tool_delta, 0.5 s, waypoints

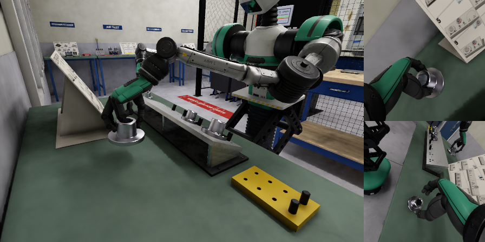R -193 243 1074, 1 100 0, 27 0 -96, 51, tips 15 14 124, 23 80 125, 7 80 125, -10 40 66, -21 39 60. L -148 212 475, -5 100 -4, 94 6 35, 46, tips 15 -16 125, 24 -77 125, 6 -78 125, -10 -41 57, -21 -41 52. Base. Camera 307, 1 38 92, 100 -1 0

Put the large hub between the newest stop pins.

R501500500500500500499t500500500m500500500r500500500l500500500 L560569423518495505486t503465490i498518496m500518495r500498499l500500500 B500500500
